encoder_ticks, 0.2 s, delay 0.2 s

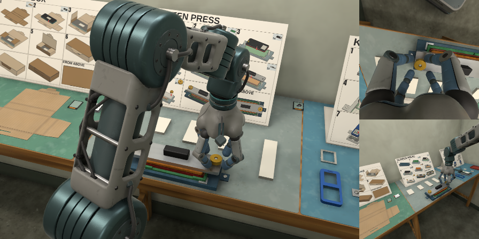R joints 0 1 18 106 0 55 -73, 604 -10 61, 2 0 -100, 31 95 1, 52, tips 0 -30 158, 30 0 157, 0 40 160, -31 0 157. Torso joints 505. Camera 21 -275 647, 67 43 -60, 55 -83 2
2053,2060,2253,3257,2046,2669,1216,52,0,-30,158,30,0,157,0,40,160,-31,0,157,505

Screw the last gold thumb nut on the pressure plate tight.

2135,1938,2263,3252,2050,2680,678,36,0,-30,157,29,0,157,0,24,155,-30,0,157,505
